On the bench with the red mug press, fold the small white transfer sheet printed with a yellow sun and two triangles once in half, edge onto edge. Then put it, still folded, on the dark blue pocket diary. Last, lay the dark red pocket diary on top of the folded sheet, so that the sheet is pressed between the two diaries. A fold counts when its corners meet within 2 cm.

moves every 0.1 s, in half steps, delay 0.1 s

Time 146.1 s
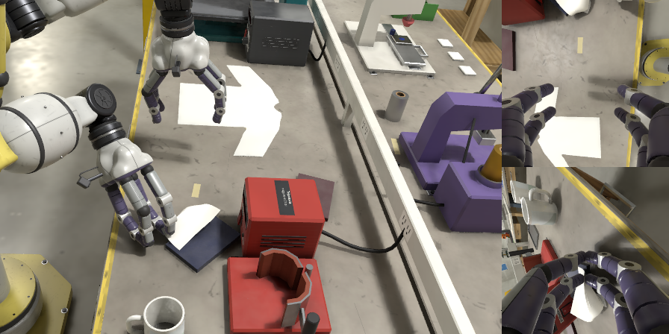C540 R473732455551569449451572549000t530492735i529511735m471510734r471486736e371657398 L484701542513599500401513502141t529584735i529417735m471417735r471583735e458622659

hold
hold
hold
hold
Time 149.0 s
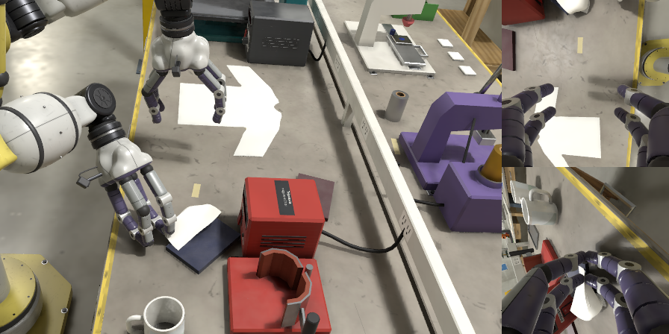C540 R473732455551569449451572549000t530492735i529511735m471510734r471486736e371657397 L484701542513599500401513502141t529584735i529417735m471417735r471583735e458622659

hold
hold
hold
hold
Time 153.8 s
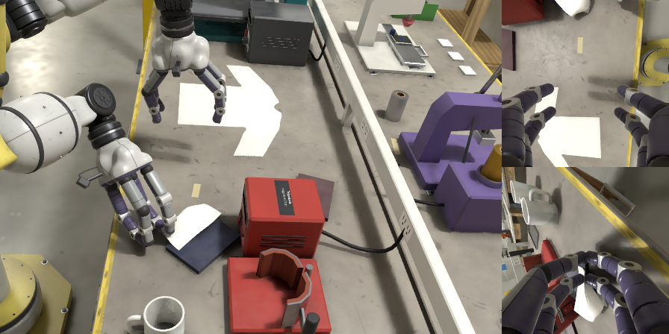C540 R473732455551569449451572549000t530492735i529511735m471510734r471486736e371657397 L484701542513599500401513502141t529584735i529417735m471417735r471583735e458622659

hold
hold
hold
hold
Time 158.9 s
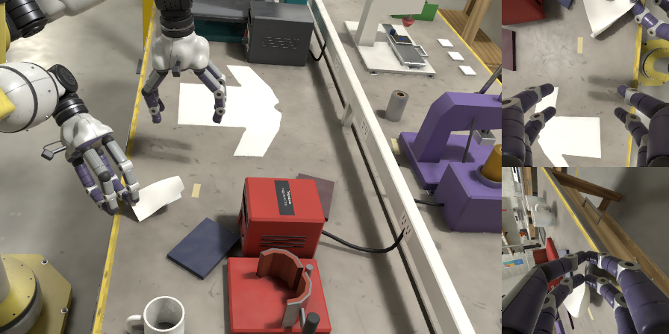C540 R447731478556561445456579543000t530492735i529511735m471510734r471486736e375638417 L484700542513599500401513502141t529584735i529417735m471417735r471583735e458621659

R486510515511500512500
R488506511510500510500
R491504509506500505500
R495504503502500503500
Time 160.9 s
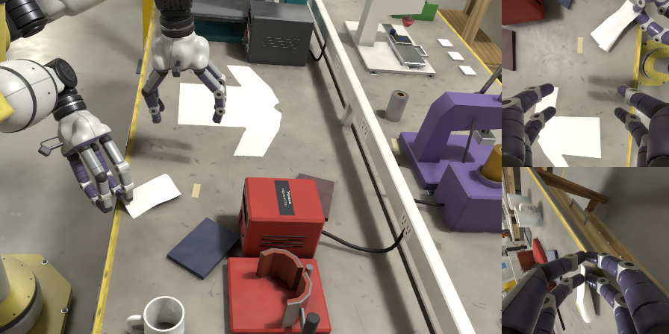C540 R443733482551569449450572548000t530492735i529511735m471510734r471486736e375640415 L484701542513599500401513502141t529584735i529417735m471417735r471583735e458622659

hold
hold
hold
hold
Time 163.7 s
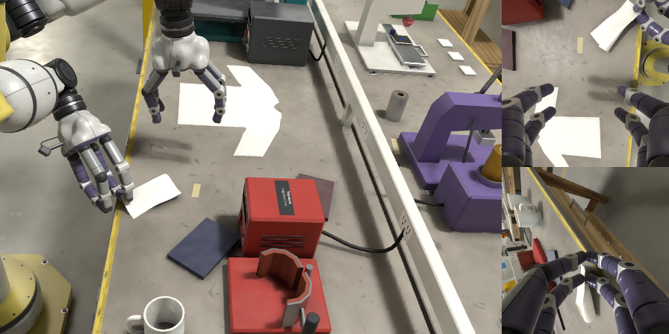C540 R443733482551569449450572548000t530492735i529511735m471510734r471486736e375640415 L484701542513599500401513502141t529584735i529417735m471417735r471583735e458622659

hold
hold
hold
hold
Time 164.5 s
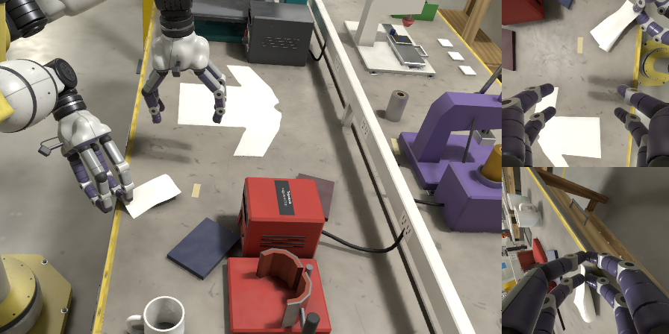C540 R443733482551569449450572548000t530492735i529511735m471510734r471486736e375640415 L484701542513599500401513502141t529584735i529417735m471417735r471583735e458622659

hold
hold
hold
hold
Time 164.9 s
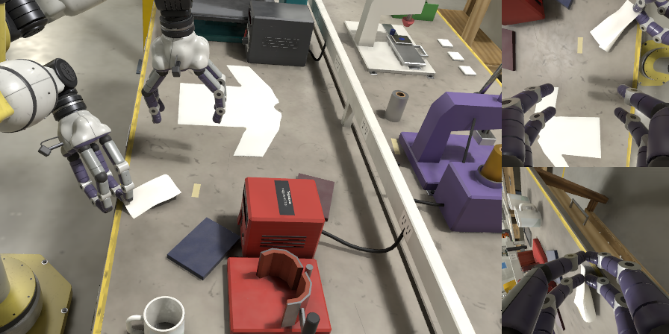C540 R443734482551569449450572548000t530492735i529511735m471510734r471486736e375640415 L484701542513599500401513502141t529584735i529417735m471417735r471583735e458622659

hold
hold
hold
hold
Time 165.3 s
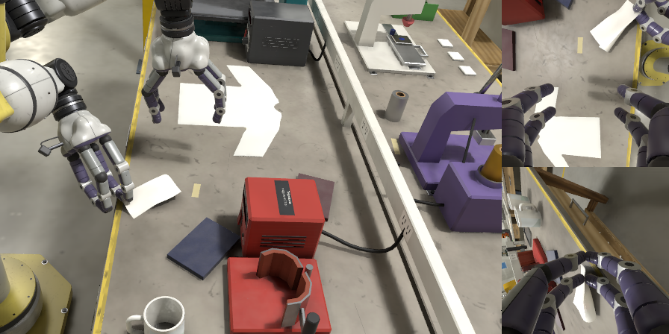C540 R443734482551569449450572548000t530492735i529511735m471510734r471486736e375640415 L484701542513599500401513502141t529584735i529417735m471417735r471583735e458622659

hold
hold
hold
hold
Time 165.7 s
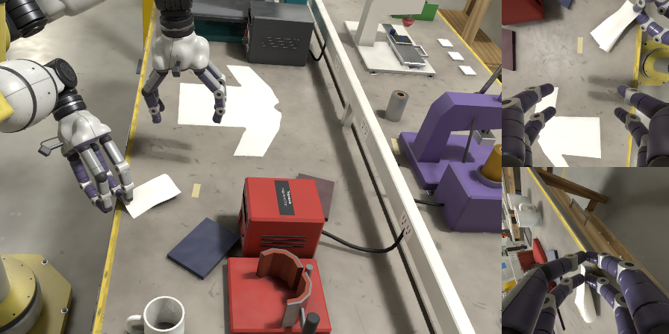C540 R443733482551569449450572548000t530492735i529511735m471510734r471486736e375640415 L484701542513599500401513502141t529584735i529417735m471417735r471583735e458622659

hold
hold
hold
hold
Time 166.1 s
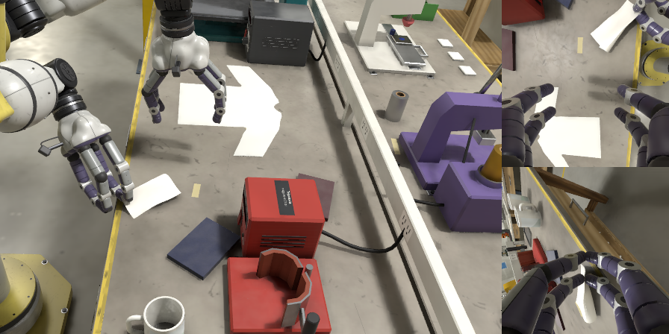C540 R443733482551569449450572548000t530492735i529511735m471510734r471486736e375640415 L484701542513599500401513502141t529584735i529417735m471417735r471583735e458622659

hold
hold
hold
hold
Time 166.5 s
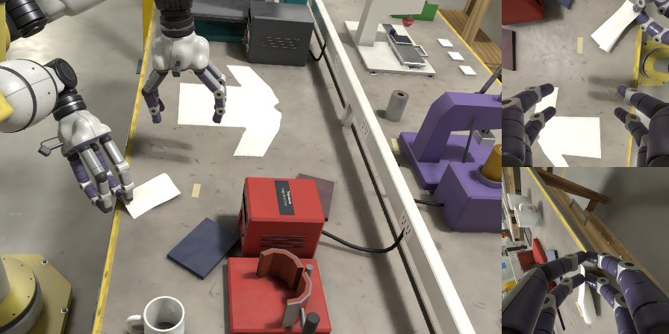C540 R443733482551569449450572548000t530492735i529511735m471510734r471486736e375640415 L484701542513599500401513502141t529584735i529417735m471417735r471583735e458622659

hold
L503494480500504500500t500494500i500504500m500504500r500496500
L509488457501506502500
L515482434501510502500m500504500r500496500
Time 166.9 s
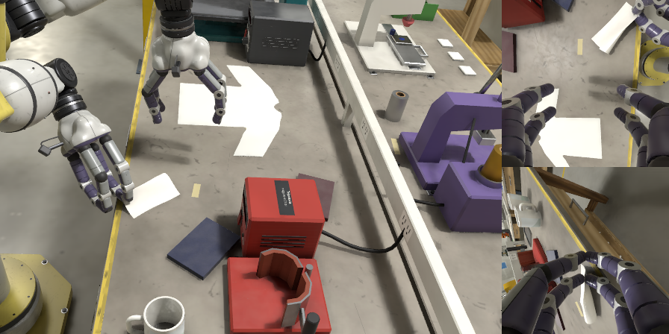C540 R443733482551569449450572548000t530492735i529511735m471510734r471486736e375640415 L484700540513599499401513504136t529580735i529418735m471418735r471581735e458621658

L520478420500512503500t500501500i500500499m500500499r500499500
L520476413500514503500t500496500i500508500m500508500r500492500e518470414
L519476409500514503500t500499500i500502500m500502500r500498500
L519476409500514503500t500495500i500510500m500510500r500491500
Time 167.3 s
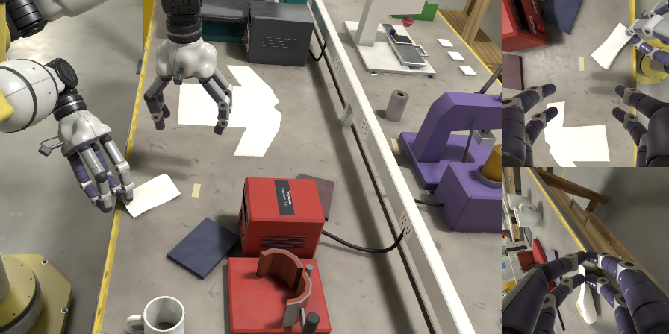C540 R443733482551569449450572548000t530492735i529511735m471510734r471486736e375640415 L488694520509600500401509514126t529576735i529424735m471424735r471575735e463614637

L520476410498514501500t500501500i500498500m500498500r500502500
L520476413498514501500e507484419
L516476411497514500500
L510488410497512500500
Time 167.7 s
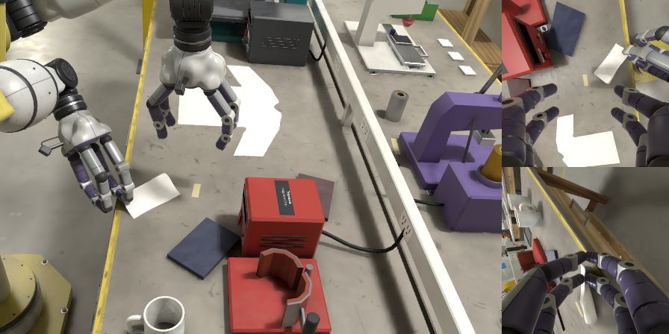C540 R443734482551569449450572548000t530492735i529511735m471510734r471486736e375640415 L492690504506600500403506523128t529577735i529424735m471424735r471576735e466612622

L506504408497512500500e505498416
L503514410498512501500
L498518411498514501500
L496518410497514500500
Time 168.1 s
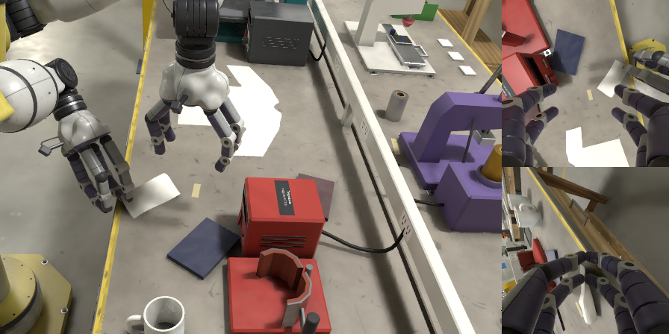C540 R443734482551569449450572548000t530492735i529511735m471510734r471486736e375640415 L493690484502600500405502532129t529577735i529423735m471423735r471577735e467612603

L496520410499512498500e496508417
L494518409499512498500
L494518409497512500500
L496520410497512500500
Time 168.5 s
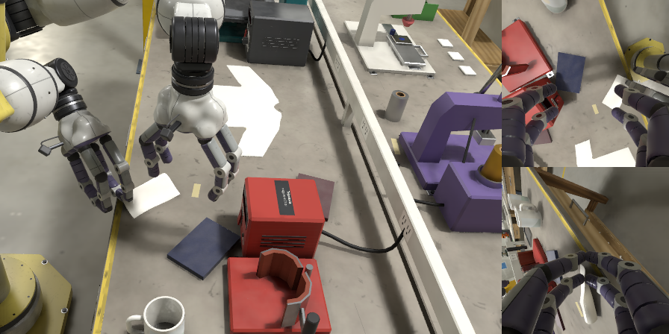C540 R443733482551569449450572548000t530492735i529511735m471510734r471486736e375640415 L492694465500600501409500541129t529577735i529423735m471423735r471577735e467615582

L497524412497512500500e484520414
L499540425499510498500
L503560442498508497500
L508578455498508497500
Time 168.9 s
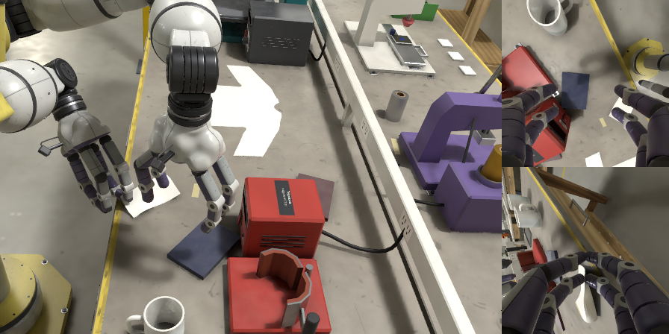C540 R443733482551569449450572548000t530492735i529511735m471510734r471486736e375640415 L491701448498600502413497549129t529577735i529423735m471423735r471577735e464620563

L510586461496506498500
L509588464496506498500e506538477
L507586468497506495500
L507568475497504495500
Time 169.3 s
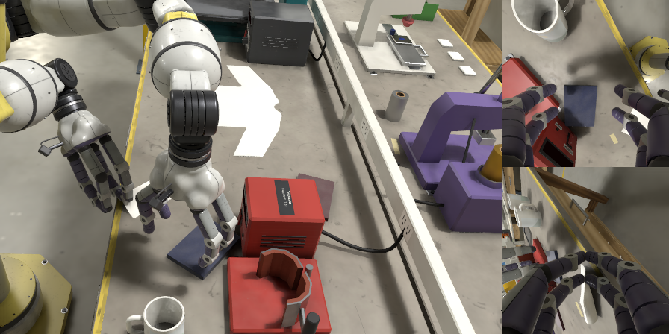C540 R443733482551569449450572548000t530492735i529511735m471510734r471486736e375640415 L492719440498600501415497553129t529577735i529423735m471423735r471577735e464630554

R500502500 L505546482
L504522492
hold
L501500502
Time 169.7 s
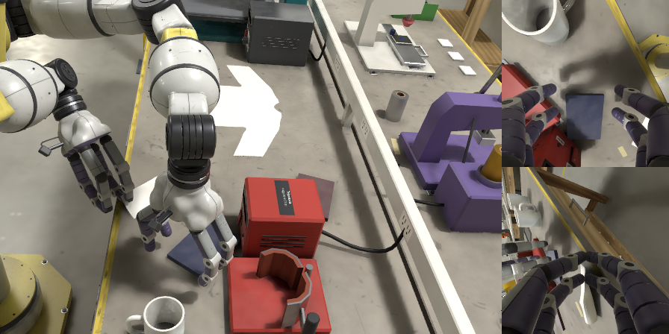C540 R443734482551569449450572548000t530492735i529511735m471510734r471486736e375640415 L493727436499600500416499554129t529577735i529423735m471423735r471577735e464635550

hold
L501500502500502500500
hold
L500500500
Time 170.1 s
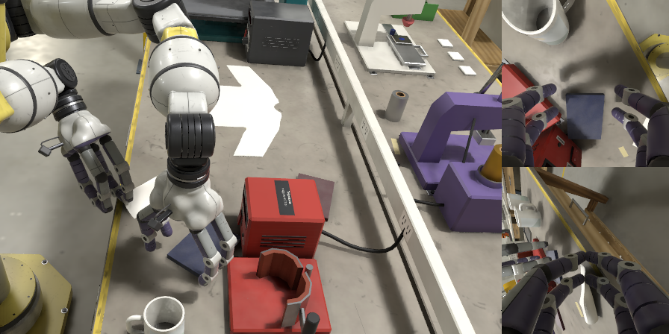C540 R443734482551569449450572548000t530492735i529511735m471510734r471486736e375640415 L493727436500600500416500555129t529577735i529423735m471423735r471577735e464635551

hold
hold
hold
hold
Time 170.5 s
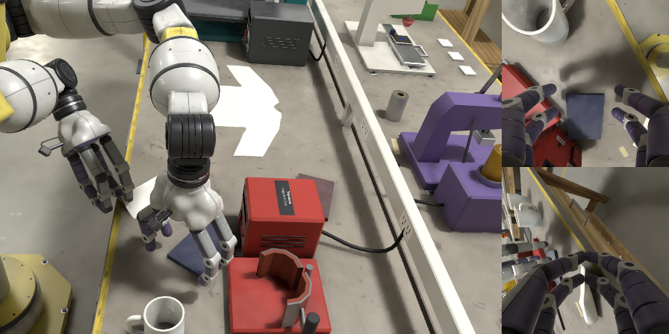C540 R443734482551569449450572548000t530492735i529511735m471510734r471486736e375640415 L493727436500600500416500555129t529577735i529423735m471423735r471577735e464635551

hold
hold
hold
hold
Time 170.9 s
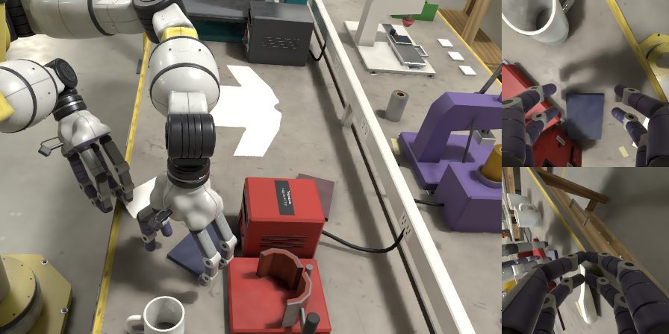C540 R443734482551569449450572548000t530492735i529511735m471510734r471486736e375640415 L493727436500600500416500555129t529577735i529423735m471423735r471577735e464635551

hold
hold
hold
hold
hold
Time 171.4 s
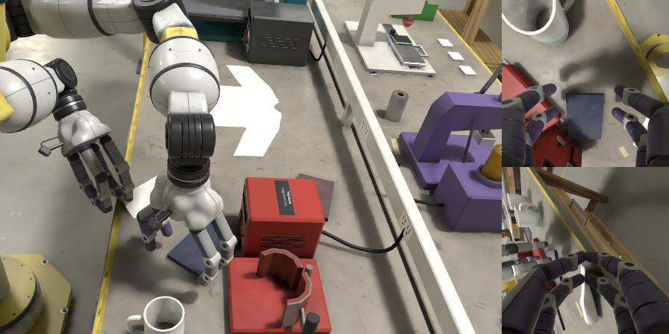C540 R443734482551569449450572548000t530492735i529511735m471510734r471486736e375640415 L493727436500600500416500555129t529577735i529423735m471423735r471577735e464635551

hold
hold
hold
hold
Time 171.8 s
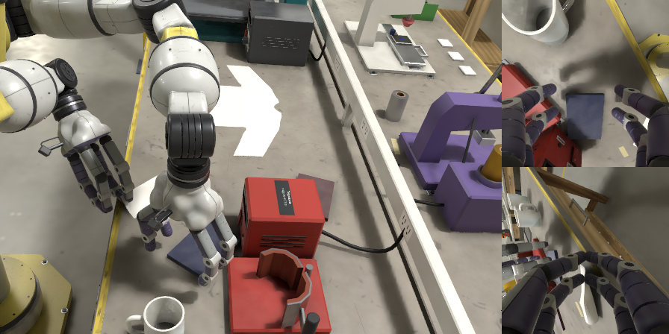C540 R443734482551569449450572548000t530492735i529511735m471510734r471486736e375640415 L493727436500600500416500555129t529577735i529423735m471423735r471577735e464635551

hold
hold
hold
hold
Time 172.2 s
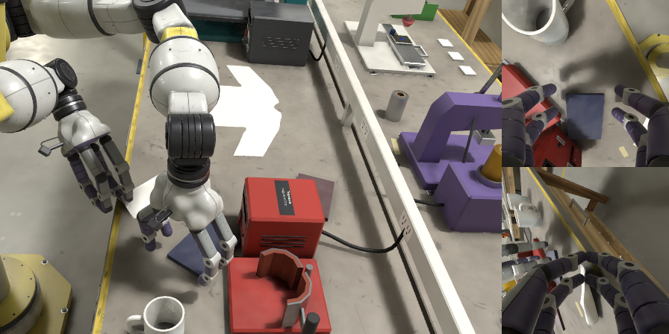C540 R443734482551569449450572548000t530492735i529511735m471510734r471486736e375640415 L493727436500600500416500555129t529577735i529423735m471423735r471577735e464635551

hold
hold
hold
hold
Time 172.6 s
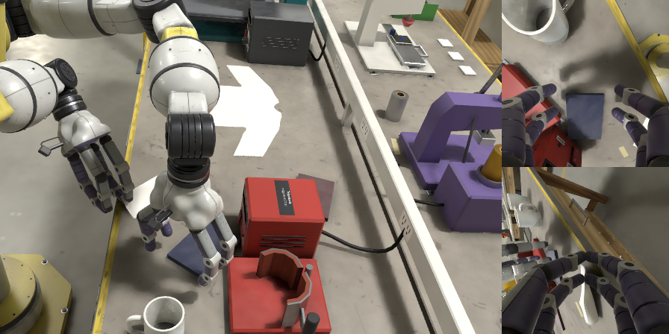C540 R443734482551569449450572548000t530492735i529511735m471510734r471486736e375640415 L493727436500600500416500555129t529577735i529423735m471423735r471577735e464635551

hold
hold
hold
hold
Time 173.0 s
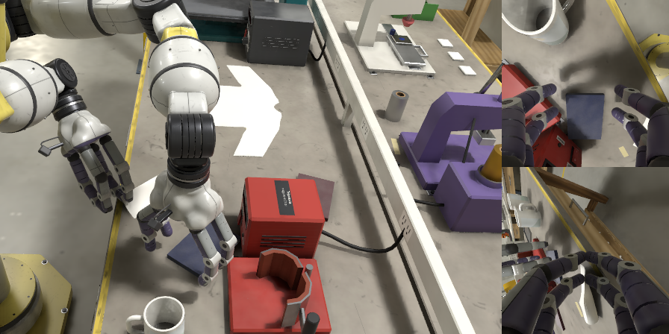C540 R443734482551569449450572548000t530492735i529511735m471510734r471486736e375640415 L493727436500600500416500555129t529577735i529423735m471423735r471577735e464635551

L500502500
L500512497
L499524496
L499534496
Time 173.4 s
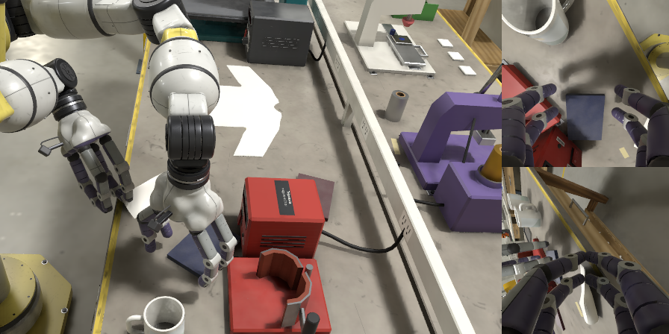C540 R443734482551569449450572548000t530492735i529511735m471510734r471486736e375640415 L493729436500600500416500555129t529577735i529423735m471423735r471577735e464636550

L499534498
L500530500
L500522500
L500514500
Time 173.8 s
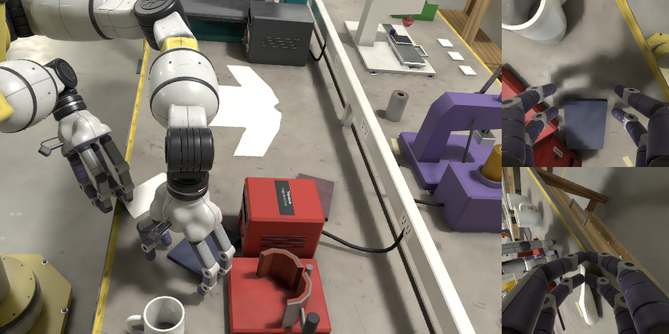C540 R443734482551569449450572548000t530492735i529511735m471510734r471486736e375640415 L493735436500600500416499555129t529577735i529423735m471423735r471577735e465639549

L500510500
hold
hold
hold
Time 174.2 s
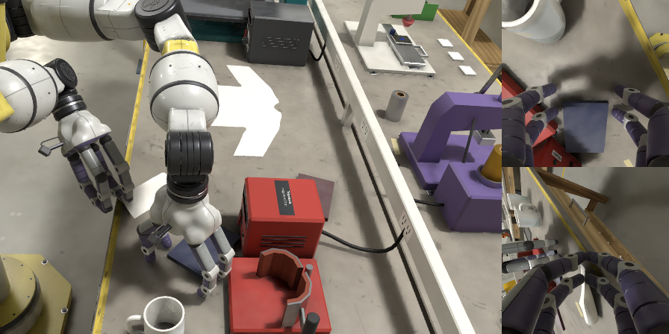C540 R443734482551569449450572548000t530492735i529511735m471510734r471486736e375640415 L493737436500600500416500555129t529577735i529423735m471423735r471577735e465640550

hold
hold
hold
hold
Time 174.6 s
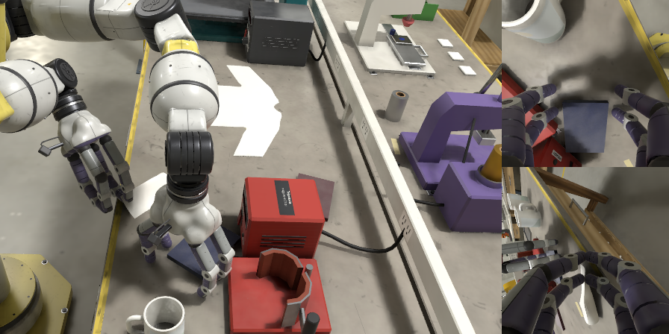C540 R443734482551569449450572548000t530492735i529511735m471510734r471486736e375640415 L493737436500600500416500555129t529577735i529423735m471423735r471577735e465640550

hold
Lt500495500i500504500m500505500r500496500
Lt500488500i500512500m500512500r500489500
Lt500488500m500512500r500489500
